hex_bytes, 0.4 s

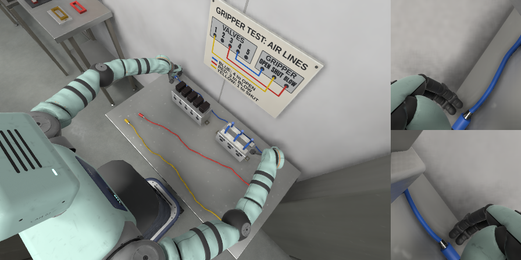R 401 866 262, 6 99 -10, 69 3 72, 35, tips 13 15 104, 18 63 105, 4 64 105. L -72 867 747, -12 98 13, -72 0 -69, 35, tips 13 -15 105, 18 -63 105, 4 -64 105. Base. Camera 882, 4 91 42, 100 -5 0

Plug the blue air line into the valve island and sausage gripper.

7EC81C8208008008009098008008008008008008008008007E77E88188008008008E7800800800800800800800800800800800800
